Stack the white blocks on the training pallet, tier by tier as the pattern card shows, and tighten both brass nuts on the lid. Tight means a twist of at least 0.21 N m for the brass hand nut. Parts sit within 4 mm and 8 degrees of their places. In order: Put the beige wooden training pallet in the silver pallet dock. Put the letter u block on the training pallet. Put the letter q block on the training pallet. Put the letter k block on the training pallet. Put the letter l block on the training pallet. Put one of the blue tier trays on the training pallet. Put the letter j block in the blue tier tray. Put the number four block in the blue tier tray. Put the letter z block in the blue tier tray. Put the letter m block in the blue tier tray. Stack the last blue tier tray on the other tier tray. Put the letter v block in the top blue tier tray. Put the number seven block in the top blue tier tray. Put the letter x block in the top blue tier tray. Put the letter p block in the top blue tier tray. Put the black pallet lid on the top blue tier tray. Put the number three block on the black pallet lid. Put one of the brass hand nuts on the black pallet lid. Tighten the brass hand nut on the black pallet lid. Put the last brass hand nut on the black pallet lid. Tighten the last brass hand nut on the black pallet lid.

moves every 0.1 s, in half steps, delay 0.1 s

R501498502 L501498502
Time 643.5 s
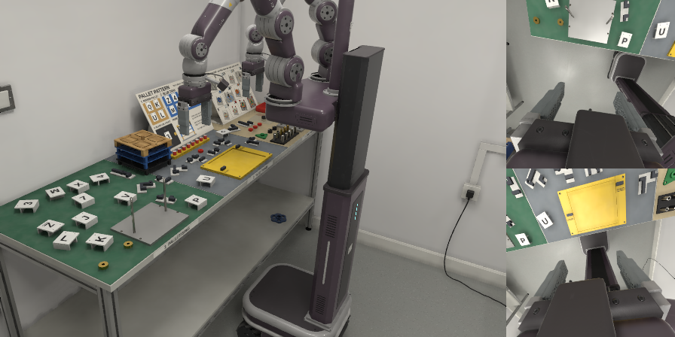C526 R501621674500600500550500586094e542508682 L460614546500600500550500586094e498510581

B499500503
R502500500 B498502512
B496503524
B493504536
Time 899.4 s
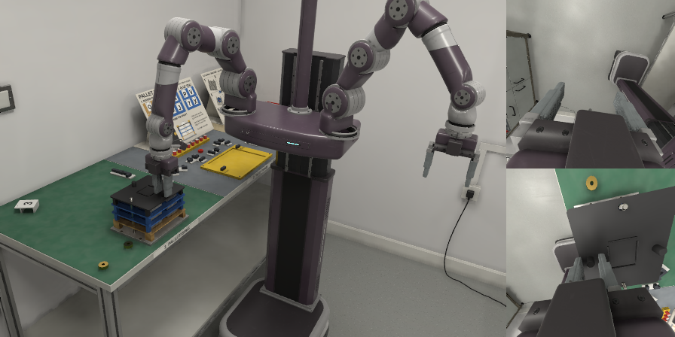C526 R431673553499600501412498548030e449550572 L632629507500600500412500548094e598524544

hold
R500494502
R500488502
R500480502
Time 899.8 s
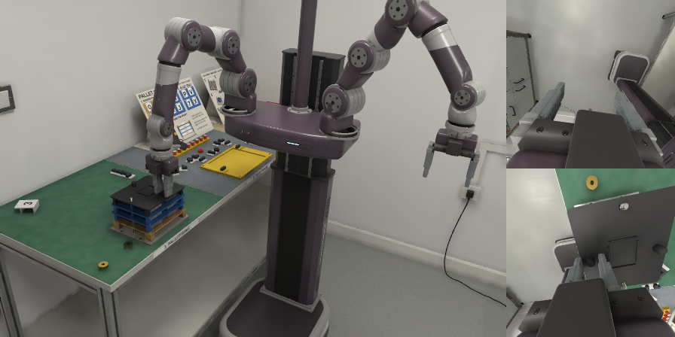C526 R432672553499600501412498548030e449550572 L632629507500600500412500548094e598524544

R500474502
R499470504
R500470502
R500478502
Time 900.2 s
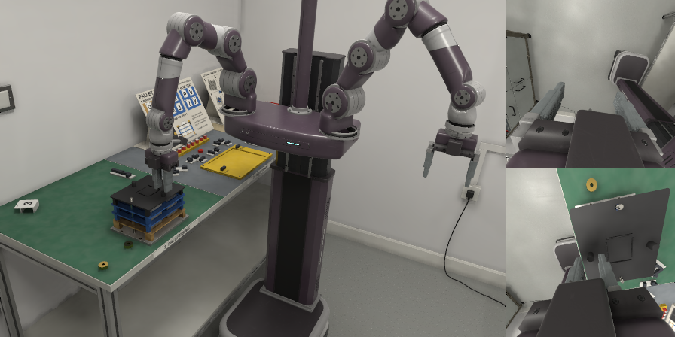C526 R432667553498600501412498548030e451545575 L632629507500600500412500548094e598524544

R500486502
R500492502
hold
hold
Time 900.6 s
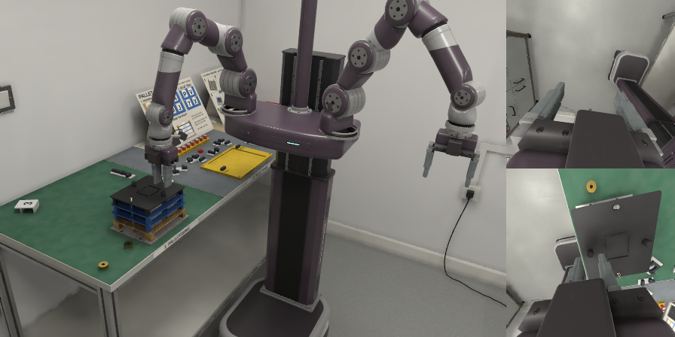C526 R432664553498600501412498548030e452544575 L632629507500600500412500548094e598524544

hold
B503500500
B511500500
B522500500
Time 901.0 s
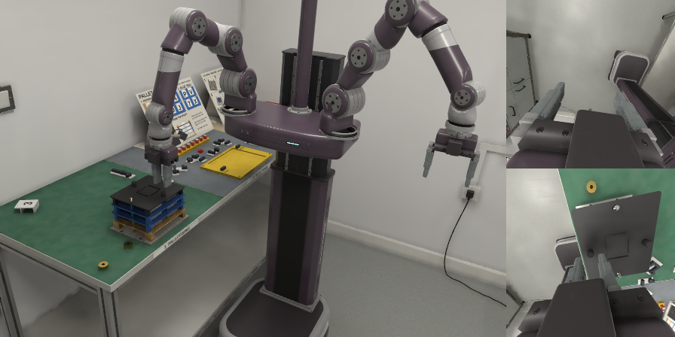C526 R431664552498600501412498548030e452544575 L632629506500600500412500548094e597524544

B533500500
R494504492 B544500501
B552501501
B558501501
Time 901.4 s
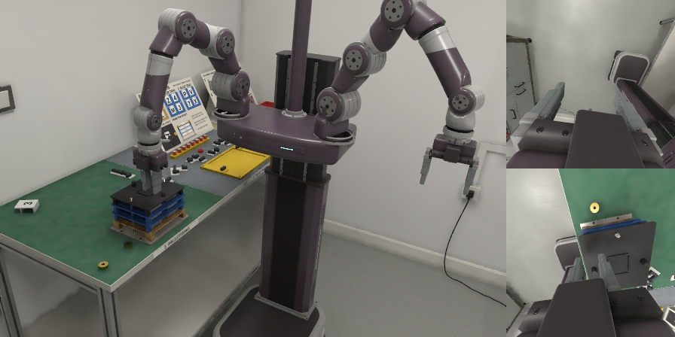C526 R423664536499600501412498548030e443544558 L623629490500600500412500548094e588524527

B562500500
B563500500
B561501501
B557501501
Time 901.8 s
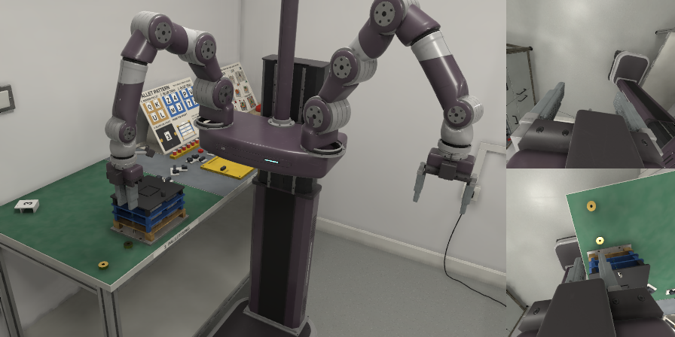C526 R411664515499600501412498548030e434544540 L612629469500600500412500547094e579524509

B552500500
B543500500
B534500501
B522500500
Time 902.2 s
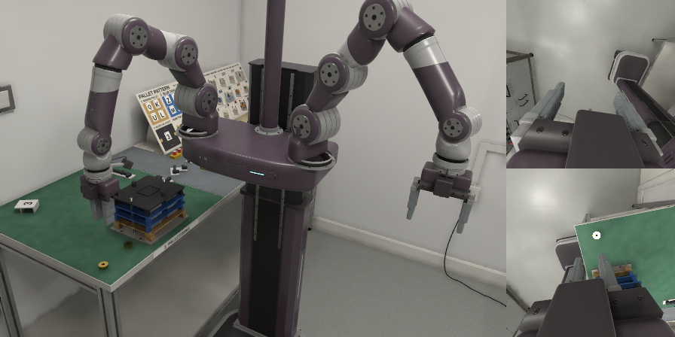C526 R402664496499600502412498547030e423544520 L603629450500600501412500547094e569524490

B511500500
hold
hold
hold
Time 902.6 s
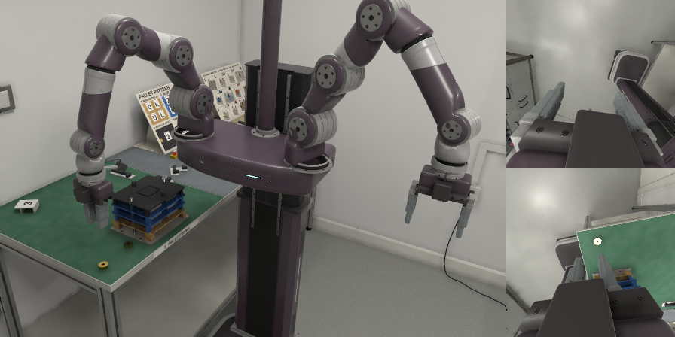C526 R400664493498600501412498547030e420544515 L601629448500600500412500547094e566524484

hold
hold
hold
hold
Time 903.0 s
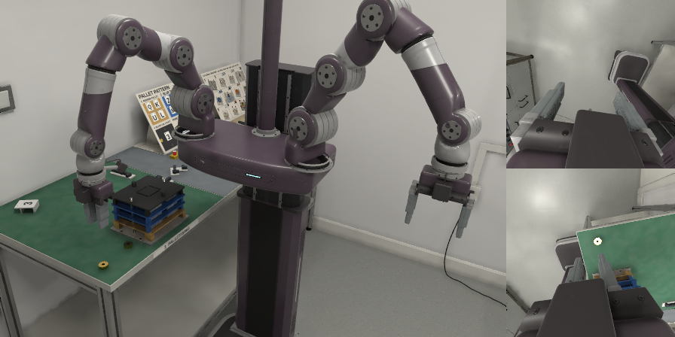C526 R400664492499600501412498547030e420544515 L601629447500600500412500547094e566524484

hold
R494500509500500500534
R486502515
R475504525
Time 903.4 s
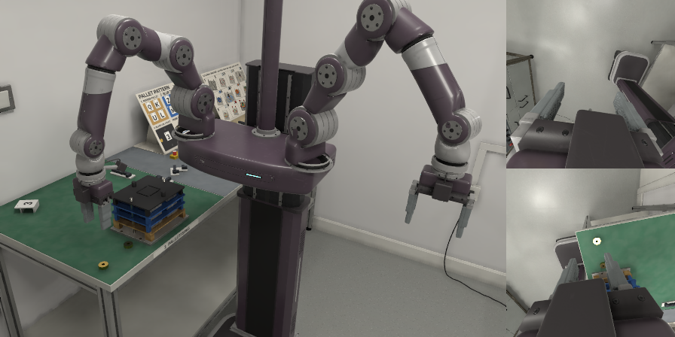C526 R399664494499600501412498547064e419544515 L601629447500600500412500547094e566524484

R462506536
R448510551498504501500
R437512561498510501500
R429514569497518503500
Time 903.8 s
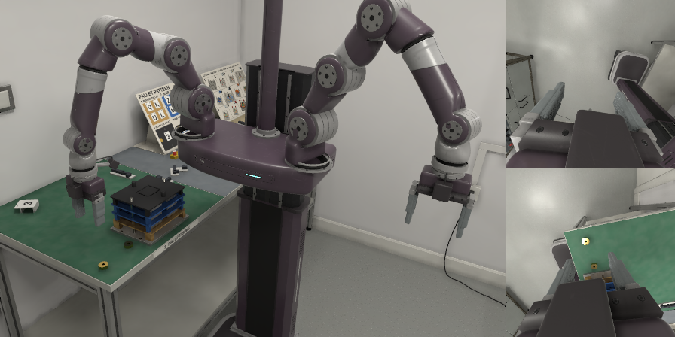C526 R390666502499600500413499549064e414545519 L601629447500600500412500547094e566524484

R424514572495526505500
R424516574495532505500
R424516574495534505500
R424516574494536507500
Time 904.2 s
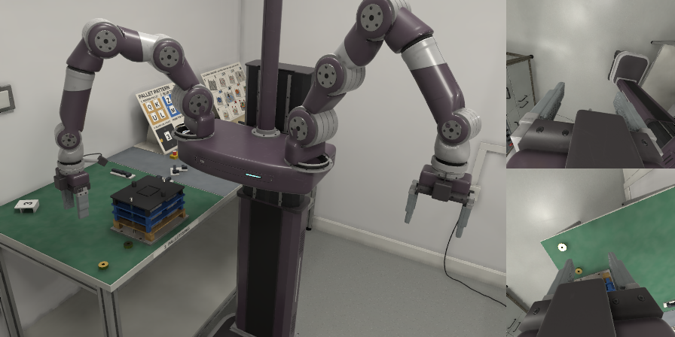C526 R375670517497600497424499565064e404548530 L601629447500600500412500547094e566524484

R422514571494536509500
R422514571496536509500
R424516572496536507500
R424516572496536509500
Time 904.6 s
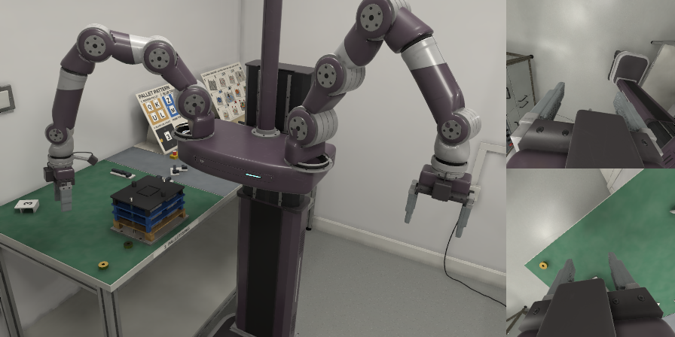C526 R358673532491599494444500583064e396553541 L601629447500600500412500547094e566524484

R422514571496536509500
R422512573498534510500
R422514573498534510500
R422514573498534510500
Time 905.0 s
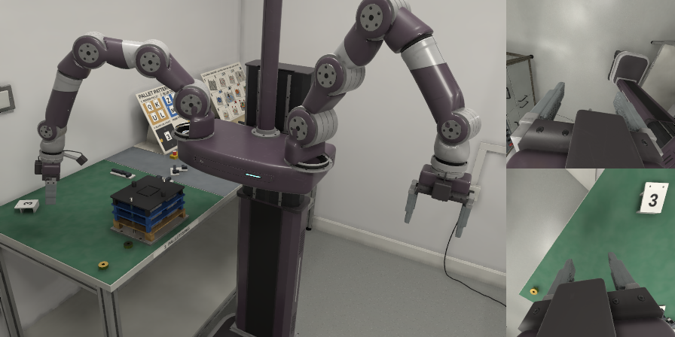C526 R342677547484599494467500594064e389560552 L601629447500600500412500547094e566524484

R422516573500530508500
R422514573500520506500
R424514572501512504500
R427518570501506504500
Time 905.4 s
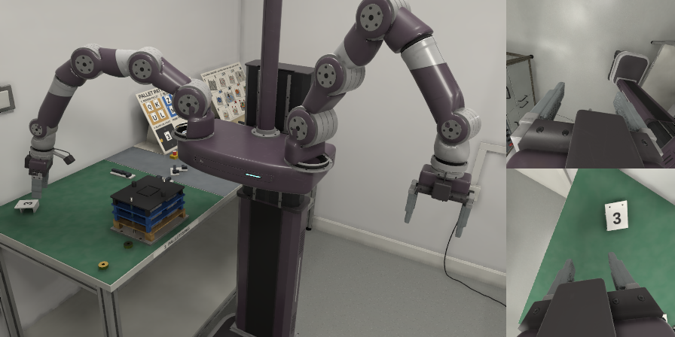C526 R326680563479598497485500599064e384570561 L601629447500600500412500547094e566524484

R430522565
R444534552
R457544539
R474544522
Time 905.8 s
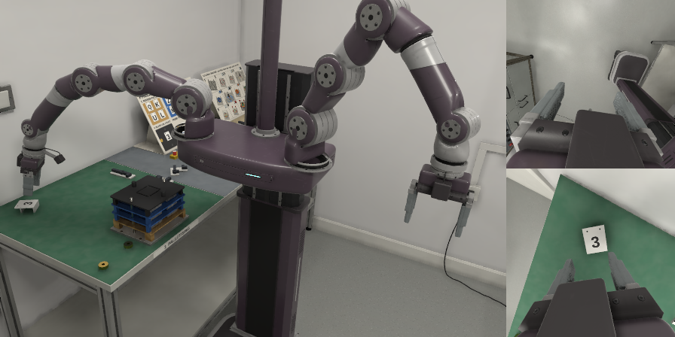C526 R313687576479598497486500599064e379585568 L601629448500600500412500547094e566524484

R487540511
R495530505
R498520501
R500510500
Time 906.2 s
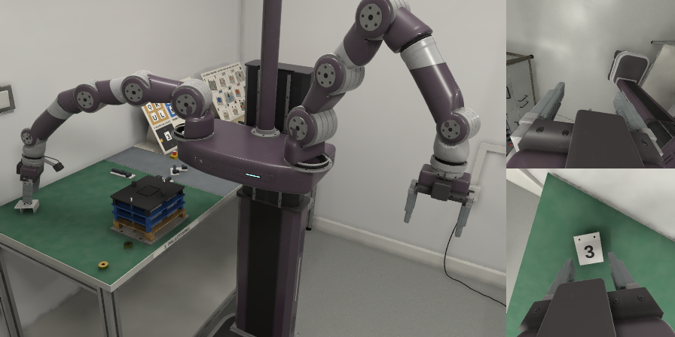C526 R310695578478598497486500599064e378599570 L601629448500600500412500547094e566524484

R500506500
hold
hold
hold
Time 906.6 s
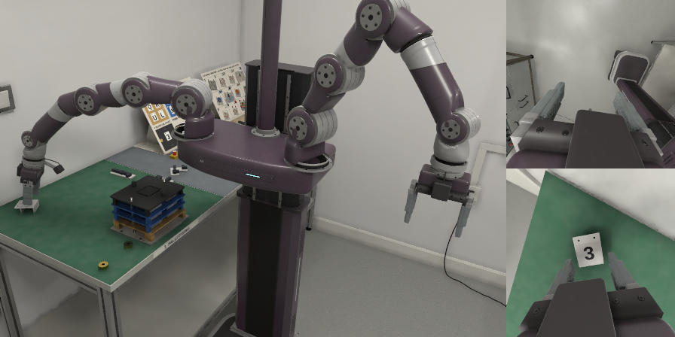C526 R310697578478597497486500599064e378601570 L601629448500600500412500547094e566524484

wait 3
R502498499
R505498497
hold
hold
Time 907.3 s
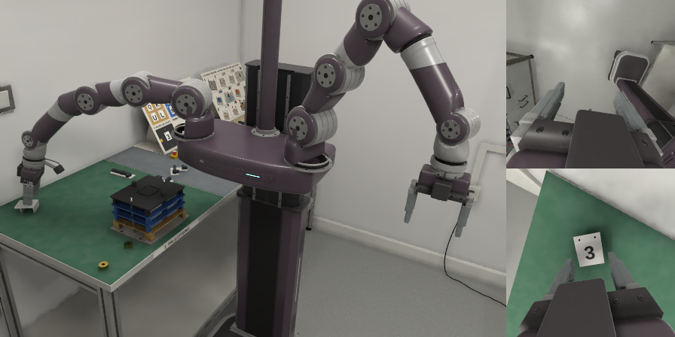C526 R310697578478597497486500599064e378600570 L601629448500600500412500547094e566524484

hold
R500500500
R500504500
R500510500
R502514500
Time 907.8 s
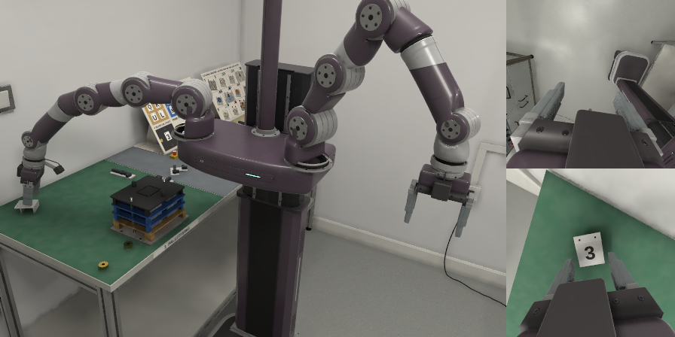C526 R310697578478597497486500599064e378601570 L601629448500600500412500547094e566524484

R502518500
R502520500
R502520500
R500516500
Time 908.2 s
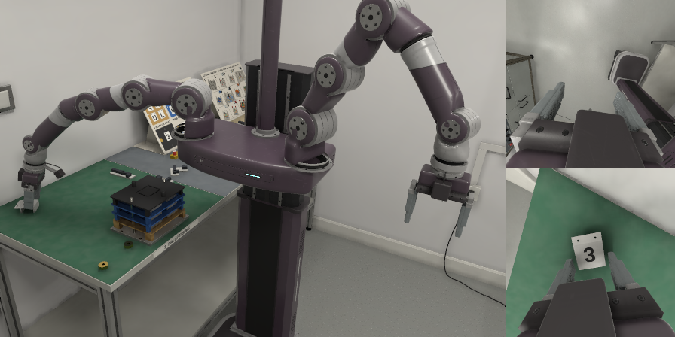C526 R310701578478597497486500599064e379605570 L601629448500600500412500547094e566524484

R502512500
R500504500
hold
R500498500
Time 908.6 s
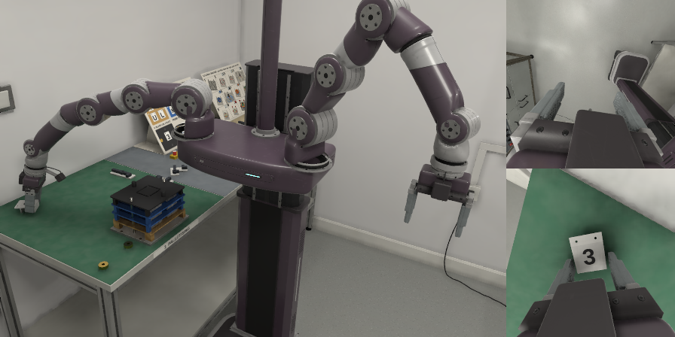C526 R310704578478597497486500599064e379609570 L601629448500600500412500547094e566524484

R500498500500500500460
R502498500500500500460
R502498500500500500460
R502498500500500500490
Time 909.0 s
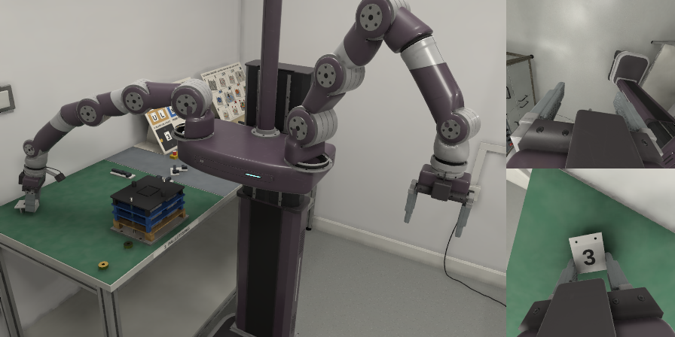C526 R310704578478597497486500599052e379609570 L601629448500600500412500547094e566524484

R500498500500500500490
R500498500500500500490
hold
hold
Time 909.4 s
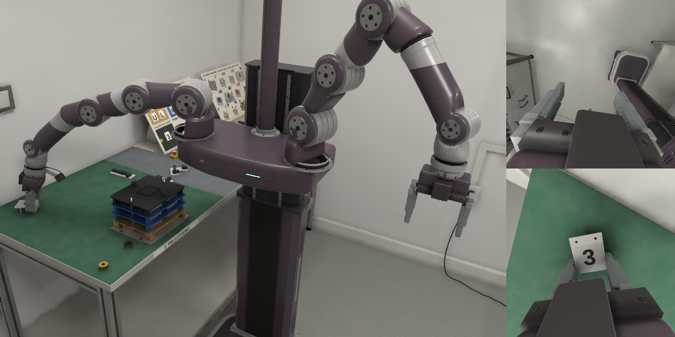C526 R310704578478597497486500599052e379609570 L601629448500600500412500547094e566524484

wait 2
R502496500
R502494500
R502490500
R502486499
R504480499
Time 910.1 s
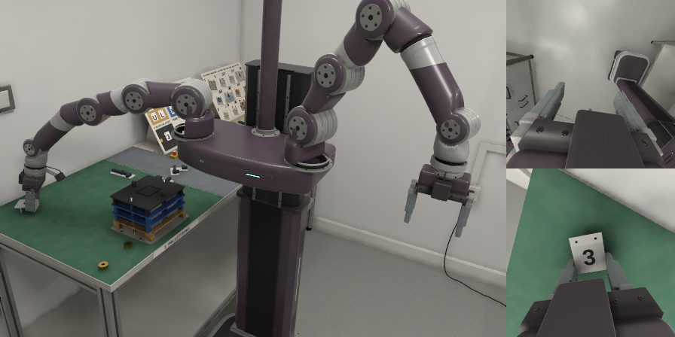C526 R310703578478597497486500599052e379608570 L601629448500600500412500547094e566524484

R504474499
R504464499
R507454496
R517442490
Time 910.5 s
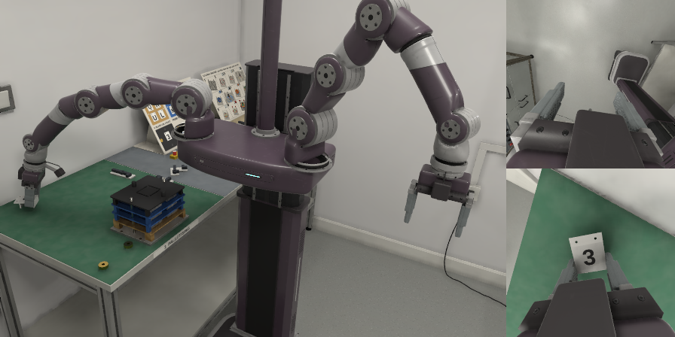C526 R310698578478597497486499599052e379601570 L601629448500600500412500547094e566524484

R525434482
R536434472498502500500
R546438464499504498500
R552448457500508498500
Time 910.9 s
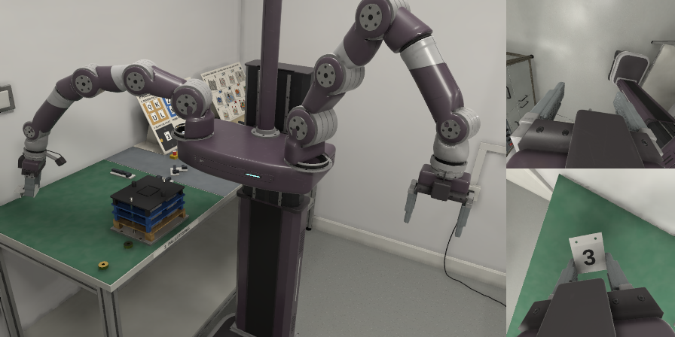C526 R315686574477597497487500599052e380583568 L601629448500600500412500547094e566524484

R557458453500512498500
R560466449499516498500
R562472450499520498500
R563476448500522498500
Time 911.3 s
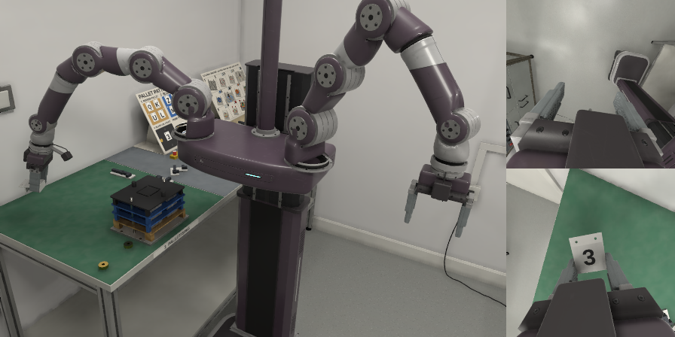C526 R326676564477597499496500600052e385567562 L601629447500600500412500547094e566524484

R563476448500522498500
R563474448499520498500
R563474448499520498500
R563476448500522498500
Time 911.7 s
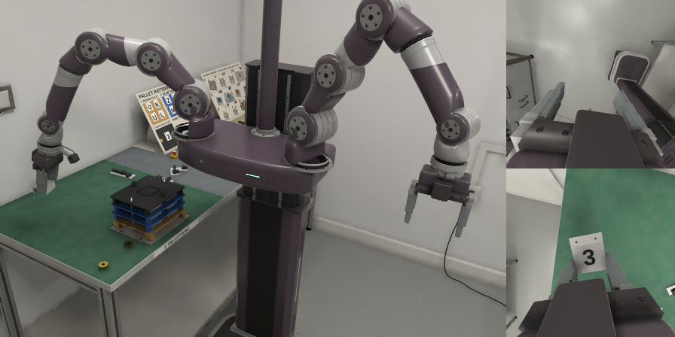C526 R339671553477597503511500599052e391557553 L601629447500600500412500547094e566524484

R565476448500522498500
R565478448498522500500
R566480451498522500500
R568482453500520498500
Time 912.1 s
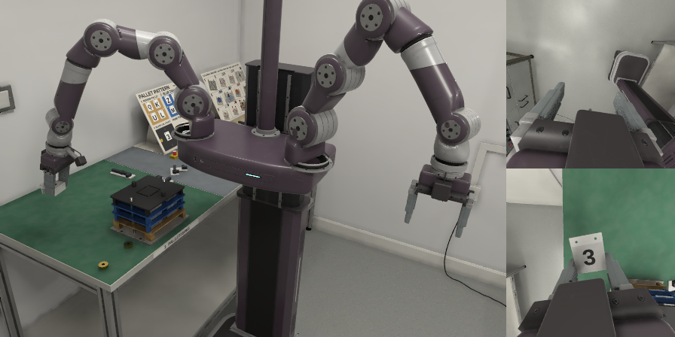C526 R353666542478597507527500596052e400550545 L601629447500600500412500547094e566524484

R569486454500520498500
R569490456499520498500
R571494456499516498500
R573496456499512498500
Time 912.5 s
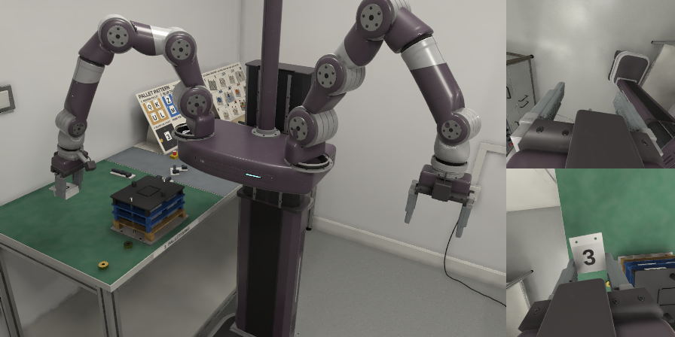C526 R367662531479597510541500591052e411546539 L601629447500600500412500547094e566524484

R574498459
R571500462
R567502465500502498500
R558502467
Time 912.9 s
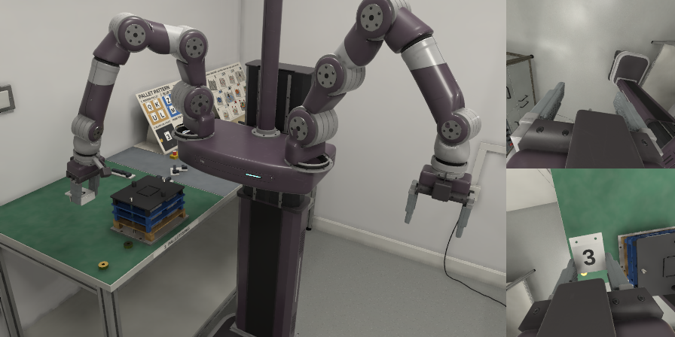C526 R382662522480597511546500589052e421545534 L601629447500600500412500547094e566524484

R551500471
R539500477
R529500483
R521502491
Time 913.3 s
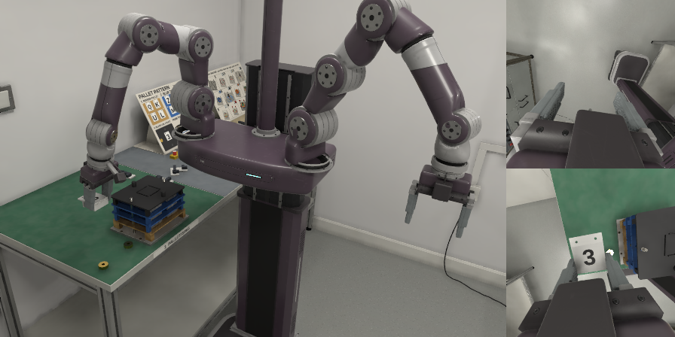C526 R393662516481597511547499588052e428544531 L601629447500600500412500547094e566524484

R514502495
hold
hold
hold
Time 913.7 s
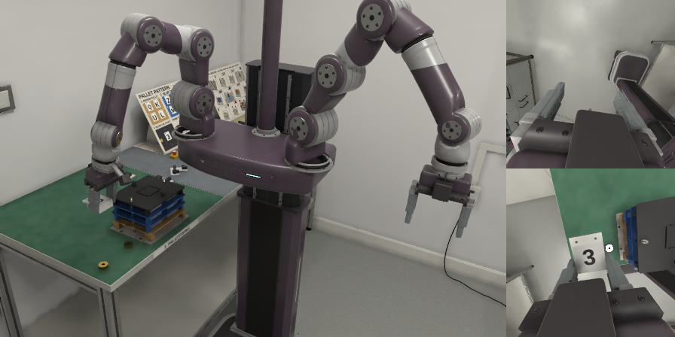C526 R396662514481598511547499588052e430544530 L601629447500600500412500547094e566524484

hold
hold
R498500501
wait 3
B497500500
B487500500
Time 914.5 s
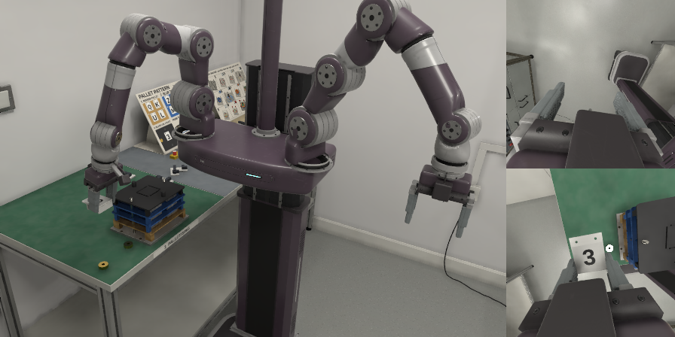C526 R396662514481598511547499588052e429545530 L601629447500600500412500547094e566524484

B473501499
R503496511498500501500 B459501499
B449501499
B442501499
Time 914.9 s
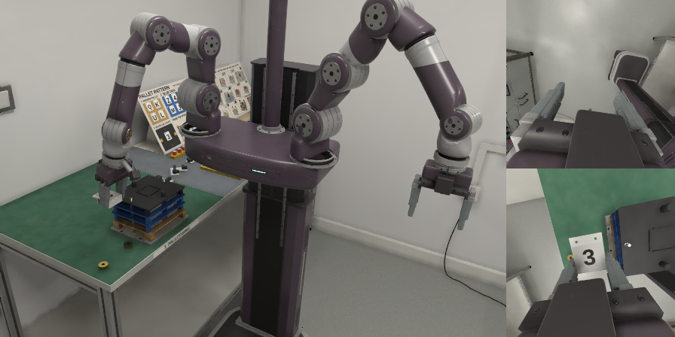C526 R402663525481598511547499588052e435544540 L607629458500600501412500547094e571524494

B440501499
B441501499
B446501498
B455501498
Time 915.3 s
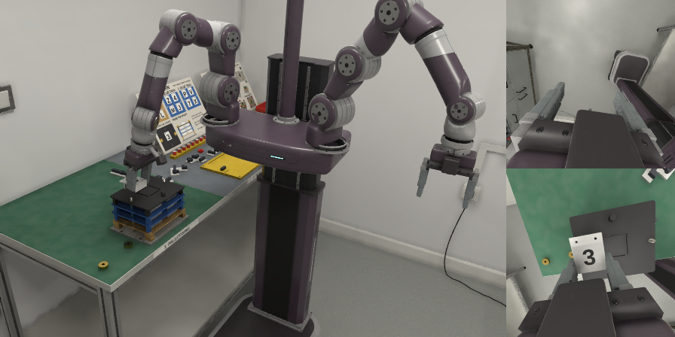C526 R416662551481598511548500588052e450545567 L621629483500600500412500548094e586524520

B467501499
B481500500
hold
hold
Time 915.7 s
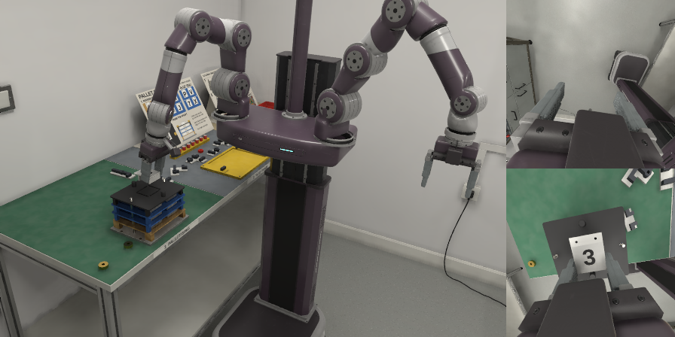C526 R421662560480598510548500588052e454545575 L626629492499600500412500548094e590524528

hold
hold
hold
hold
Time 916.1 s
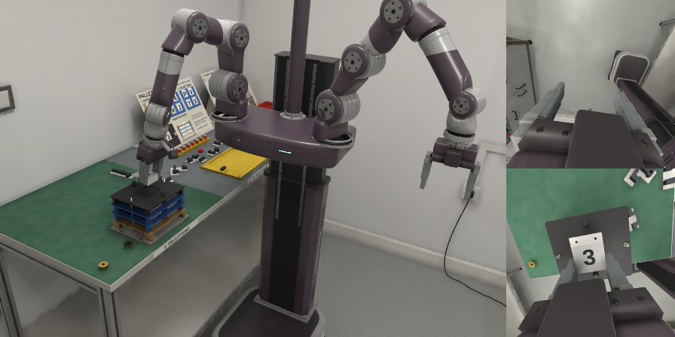C526 R420662559481598511548500588052e454545575 L625629490500600500412500548094e590524528

hold
hold
hold
hold
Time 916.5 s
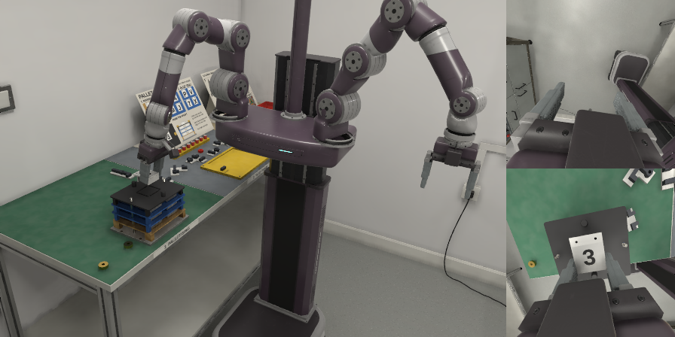C526 R420662559481598511548500588052e454545575 L625629491500600500412500548094e590524528

R500500502
R500502502
R500504502
R498506501
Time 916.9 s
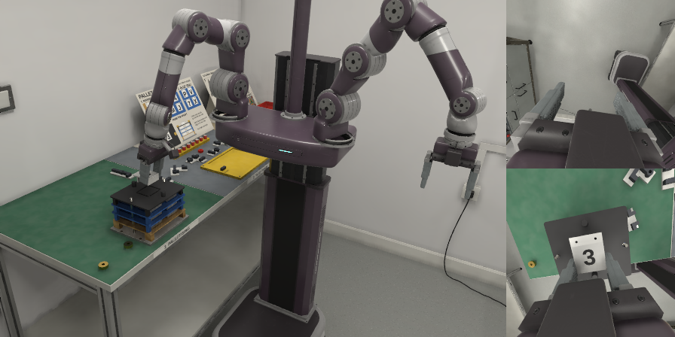C526 R420663559481598511548500588052e454545575 L625629491500600500412500548094e590524528

R498508501
R498510501
R498510501
R498510501
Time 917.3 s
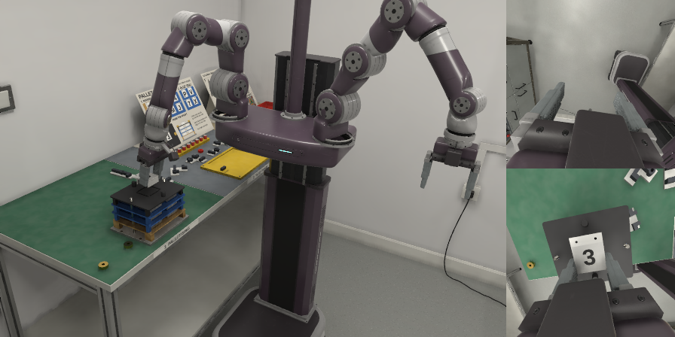C526 R420665559481598511548500588052e453546574 L625629490500600500412500548094e590524528

R500510502
R500512502
R500512502
R500510502
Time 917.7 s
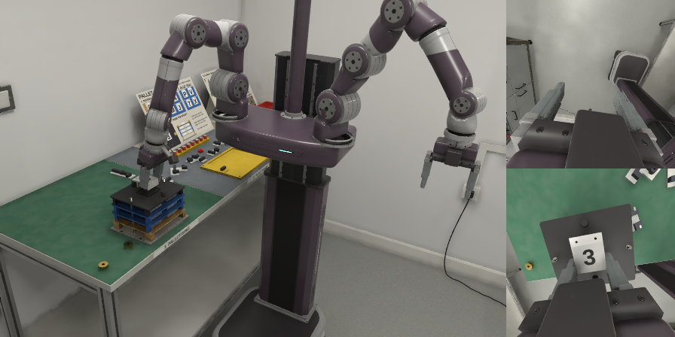C526 R420668559481598511548500588052e452548574 L625629490500600500412500548094e590524528

R498508501
R498510500
R500508500
R500506502
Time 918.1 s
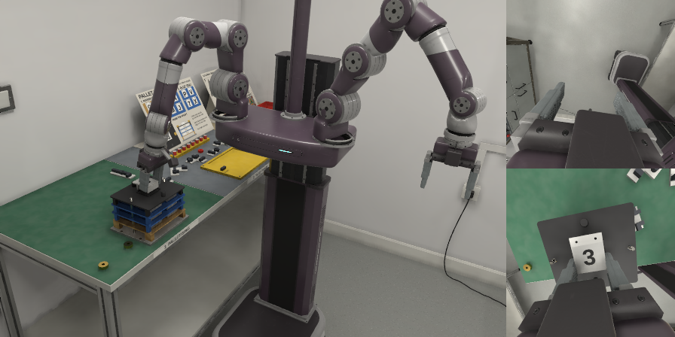C526 R420670559481598511548499588052e452550573 L625629491500600500412500548094e590524528

R500506502
R500506502
R500504502
R500502502
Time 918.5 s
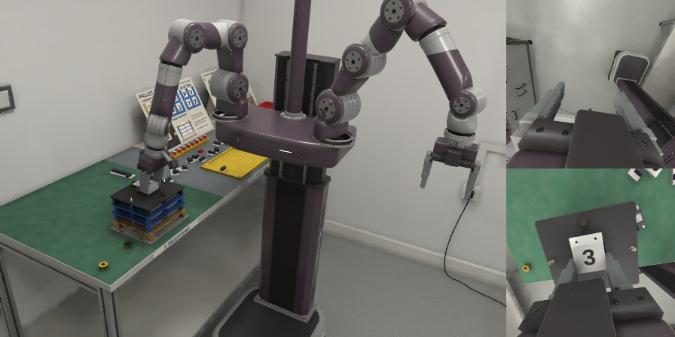C526 R420671559481598511548500588052e451552573 L625629490500600500412500548094e590524528

R500502502
R500502502
R500502502
R500502502
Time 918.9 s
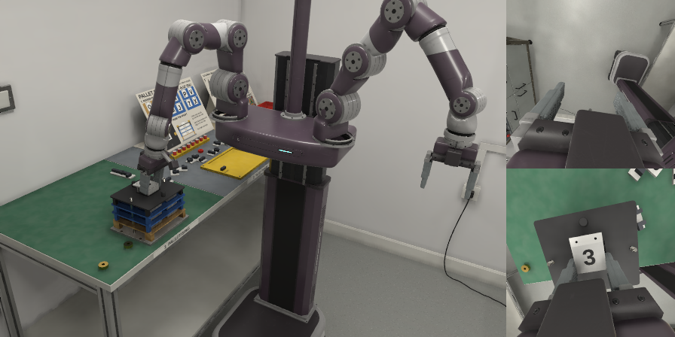C526 R420672559481598511548500588052e451552573 L625629490500600500412500548094e590524528

R500502502
R500502502
R498502501
hold
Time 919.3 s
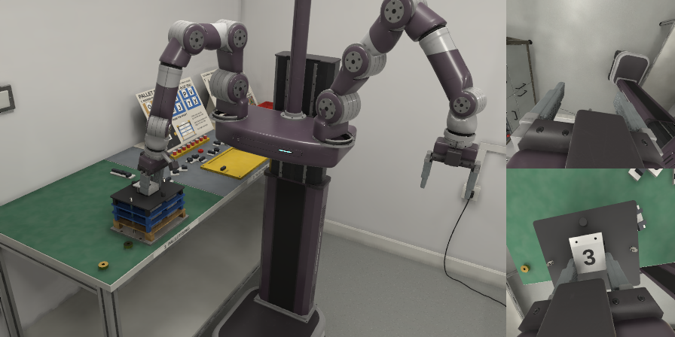C526 R420672559480597511548500588052e451553572 L625629491500600500412500548094e590524528

R500500502
hold
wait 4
R500500502500500500514
R500500502500500500510
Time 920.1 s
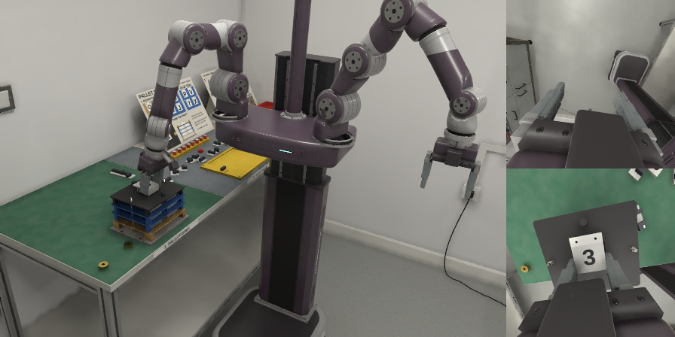C526 R420672559481597511548500588052e451553572 L625629490500600500412500548094e590524528

hold
hold
hold
R500494502
R500488502
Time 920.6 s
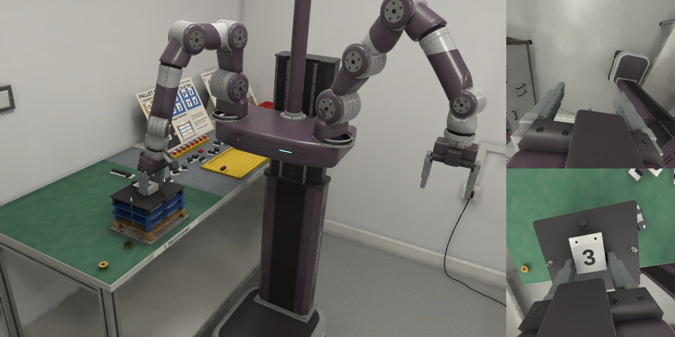C526 R420672559481597511548500588062e451553572 L625629490500600500412500548094e590524528

R500478502
R500468502
R500464502
R500466500
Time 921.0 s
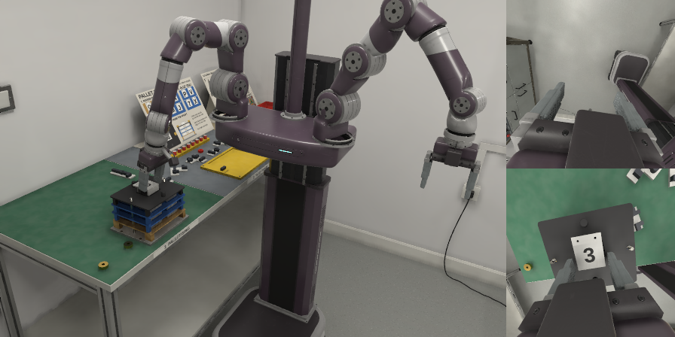C526 R420667559480597511548500588062e453547574 L625629490500600500412500548094e590524528

R498474500
R500486502
R500494502
hold
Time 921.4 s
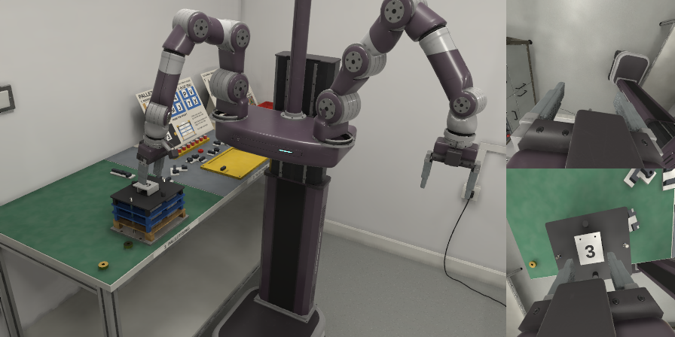C526 R420662559480597511548500588062e454545575 L625629491500600500412500548094e590524528

hold
hold
R495498495
R491496485500498500500
